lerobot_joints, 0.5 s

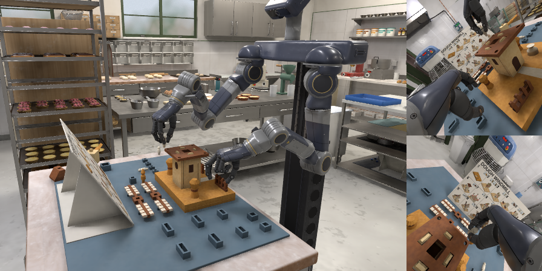R joints 7 50 -40 91 17 -91 25, 571 -37 1110, 5 1 -100, 97 22 5, 6, tips 15 36 124, 24 56 125, 5 58 125, -10 43 56, -22 42 51. L joints -40 -2 50 119 31 -71 -32, 459 169 1022, 28 -13 -95, -86 40 -31, 48, tips 14 -15 124, 24 -78 125, 6 -78 125, -10 -40 66, -21 -39 60. Torso joints 707. Base. Camera 954 981 1448, -45 -85 -28, -88 47 1
{"right_j1.pos": 7.3, "right_j2.pos": 49.7, "right_j3.pos": -39.5, "right_j4.pos": 90.5, "right_j5.pos": 16.8, "right_j6.pos": -91.1, "right_j7.pos": 25.2, "right_grip.pos": 6, "right_thumb_x.pos": 15.0, "right_thumb_y.pos": 36.1, "right_thumb_z.pos": 123.6, "right_index_x.pos": 23.8, "right_index_y.pos": 55.7, "right_index_z.pos": 124.9, "right_middle_x.pos": 5.2, "right_middle_y.pos": 58.3, "right_middle_z.pos": 125.0, "right_ring_x.pos": -10.1, "right_ring_y.pos": 42.6, "right_ring_z.pos": 55.9, "right_little_x.pos": -21.8, "right_little_y.pos": 41.7, "right_little_z.pos": 51.0, "left_j1.pos": -40.0, "left_j2.pos": -1.5, "left_j3.pos": 50.3, "left_j4.pos": 118.7, "left_j5.pos": 30.8, "left_j6.pos": -70.6, "left_j7.pos": -32.0, "left_grip.pos": 50, "left_thumb_x.pos": 14.5, "left_thumb_y.pos": -15.1, "left_thumb_z.pos": 124.2, "left_index_x.pos": 23.7, "left_index_y.pos": -77.7, "left_index_z.pos": 125.4, "left_middle_x.pos": 6.0, "left_middle_y.pos": -77.7, "left_middle_z.pos": 125.2, "left_ring_x.pos": -9.9, "left_ring_y.pos": -40.0, "left_ring_z.pos": 65.9, "left_little_x.pos": -21.1, "left_little_y.pos": -38.8, "left_little_z.pos": 59.6, "t1.pos": 706.9, "forward.pos": 0.0, "left.pos": 0.0, "turn_left.pos": 0.0}

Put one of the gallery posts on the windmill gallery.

{"right_j1.pos": -3.0, "right_j2.pos": 52.4, "right_j3.pos": -42.3, "right_j4.pos": 87.0, "right_j5.pos": 14.7, "right_j6.pos": -90.7, "right_j7.pos": 33.6, "right_grip.pos": 0, "right_thumb_x.pos": 16.0, "right_thumb_y.pos": 52.0, "right_thumb_z.pos": 117.6, "right_index_x.pos": 21.9, "right_index_y.pos": 48.5, "right_index_z.pos": 122.4, "right_middle_x.pos": 5.2, "right_middle_y.pos": 48.3, "right_middle_z.pos": 120.0, "right_ring_x.pos": -10.2, "right_ring_y.pos": 42.9, "right_ring_z.pos": 55.5, "right_little_x.pos": -21.1, "right_little_y.pos": 40.8, "right_little_z.pos": 51.7, "left_j1.pos": -40.0, "left_j2.pos": -1.5, "left_j3.pos": 50.3, "left_j4.pos": 118.8, "left_j5.pos": 30.7, "left_j6.pos": -70.6, "left_j7.pos": -32.0, "left_grip.pos": 49, "left_thumb_x.pos": 14.6, "left_thumb_y.pos": -15.2, "left_thumb_z.pos": 124.3, "left_index_x.pos": 23.7, "left_index_y.pos": -78.1, "left_index_z.pos": 125.3, "left_middle_x.pos": 6.0, "left_middle_y.pos": -77.8, "left_middle_z.pos": 125.2, "left_ring_x.pos": -9.9, "left_ring_y.pos": -39.9, "left_ring_z.pos": 65.8, "left_little_x.pos": -21.3, "left_little_y.pos": -39.2, "left_little_z.pos": 59.2, "t1.pos": 706.9, "forward.pos": -0.1, "left.pos": 0.0, "turn_left.pos": 0.0}
